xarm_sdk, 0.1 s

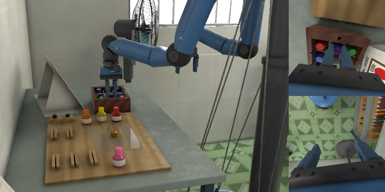R 391 -216 120, 0 0 -100, 54 84 0, 94. L 518 245 77, 0 0 -100, 68 74 0, 20. Base. Camera -396 1317 496, 54 -79 -29, -82 -57 1
right.set_servo_cartesian([390.5, -216.3, 119.9, 179.9, 0.1, 147.3])
right.set_gripper_position(850)
left.set_servo_cartesian([518.1, 244.8, 76.5, -179.9, 0.0, 137.5])
left.set_gripper_position(183)
base.move(0.0, 0.0, 0.0)

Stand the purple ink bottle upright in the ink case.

right.set_servo_cartesian([390.4, -216.0, 120.1, 179.9, 0.1, 147.3])
left.set_servo_cartesian([518.3, 244.8, 67.2, -180.0, 0.1, 137.5])
left.set_gripper_position(3)
base.move(0.0, 0.1, 0.0)
